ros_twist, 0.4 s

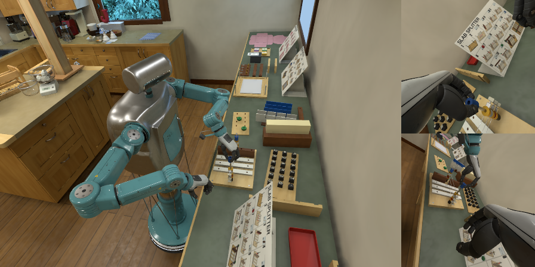R 358 -309 1074, 0 0 -100, 71 70 0, 33, tips 15 23 124, 22 70 125, 4 71 125. L 446 -68 1057, 1 0 -100, -91 41 -1, 12, tips 16 -31 124, 22 -58 125, 4 -59 126. Base. Camera 581 -870 1893, -25 73 -63, 96 25 -9

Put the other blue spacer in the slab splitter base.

right_twist: {linear: {x: 0.000, y: 0.000, z: 0.000}, angular: {x: 0.00, y: 0.00, z: 0.00}}
right_gripper: {position: 0.033}
right_thumb: {thumb_x: 0.000, thumb_y: 0.000, thumb_z: 0.000}
right_index: {index_x: 0.000, index_y: 0.000, index_z: 0.000}
right_middle: {middle_x: 0.000, middle_y: 0.000, middle_z: 0.000}
left_twist: {linear: {x: 0.004, y: 0.000, z: -0.007}, angular: {x: 0.01, y: -0.01, z: 0.00}}
left_gripper: {position: 0.000}
left_thumb: {thumb_x: 0.000, thumb_y: 0.000, thumb_z: 0.000}
left_index: {index_x: 0.000, index_y: 0.000, index_z: 0.000}
left_middle: {middle_x: 0.000, middle_y: 0.000, middle_z: 0.000}
cmd_vel: {linear: {x: 0.000, y: 0.000}, angular: {z: 0.000}}
